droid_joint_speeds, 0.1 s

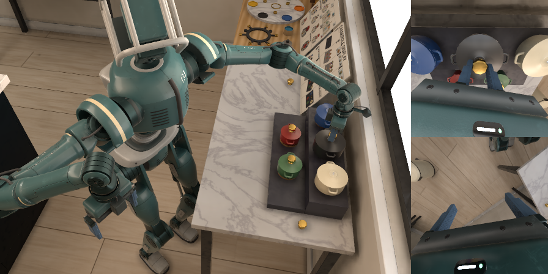R joints 51 92 -18 126 -68 115 -140, 275 -381 379, 0 0 -100, 0 100 0, 110. L joints 77 53 -74 66 81 -91 -153, 544 425 189, 0 0 -100, 27 -96 0, 31. Torso joints 459. Base. Camera 737 -598 1216, -41 52 -75, 78 63 1

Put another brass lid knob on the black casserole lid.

[0.00, 0.00, 0.00, 0.00, 0.00, 0.00, 0.00, 0.00, 0.01, 0.01, 0.00, 0.01, 0.00, -0.01, 0.00, 1.00, 0.000, 0.000, 0.000, 0.00]
